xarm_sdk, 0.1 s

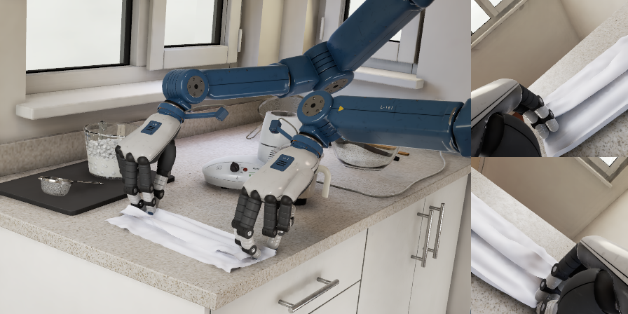R 482 -704 22, -1 0 -100, 100 -3 -1, 0, tips 21 56 177, 34 72 178, 8 72 179, -14 61 80, -31 60 72. L 500 -398 21, 0 0 -100, -99 13 0, 43, tips 21 -34 177, 33 -99 177, 9 -99 178, -14 -57 94, -31 -55 85. Camera 1674 309 532, -81 -54 -24, -57 82 8
right.set_servo_cartesian([482.0, -704.5, 21.7, -179.4, 0.0, 88.4])
right.set_gripper_position(0)
right.move_thumb(21.1, 56.0, 177.4)
right.move_index(33.7, 72.0, 178.2)
right.move_middle(8.5, 72.1, 178.6)
right.move_ring(-14.2, 61.0, 79.7)
right.move_little(-31.1, 59.5, 72.4)
left.set_servo_cartesian([500.2, -398.1, 21.2, 179.9, -0.2, -97.7])
left.set_gripper_position(270)
left.move_thumb(21.3, -34.2, 176.7)
left.move_index(33.4, -98.7, 177.3)
left.move_middle(9.3, -98.8, 177.9)
left.move_ring(-13.9, -56.8, 93.8)
left.move_little(-30.5, -55.3, 84.8)

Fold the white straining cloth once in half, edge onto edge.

right.set_servo_cartesian([481.4, -704.2, 19.7, -179.3, -0.1, 88.4])
right.move_thumb(22.5, 70.8, 173.0)
right.move_index(32.3, 67.1, 176.3)
right.move_middle(8.1, 64.5, 175.2)
right.move_ring(-14.4, 61.4, 79.3)
right.move_little(-30.5, 59.5, 72.4)
left.set_servo_cartesian([497.5, -397.9, 19.8, 179.9, -0.2, -97.7])
left.set_gripper_position(233)
left.move_thumb(21.3, -38.7, 176.7)
left.move_index(33.4, -96.2, 178.3)
left.move_middle(9.3, -94.8, 177.9)
left.move_ring(-13.9, -56.9, 94.1)
left.move_little(-29.9, -55.4, 84.2)
